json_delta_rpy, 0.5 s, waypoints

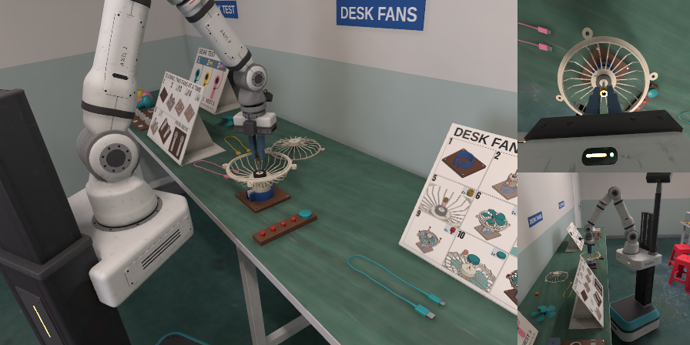R 408 -173 144, -1 1 -100, 10 -99 -1, 12. Base. Camera -437 -687 603, 75 46 -46, 47 -87 -11

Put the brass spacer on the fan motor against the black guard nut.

{"arm": {"position": {"x": -0.7, "y": -0.9, "z": -7.1}, "grip": 0.00}, "base": {"forward": 0.1, "left": 0.0, "turn_left": 0.0}}
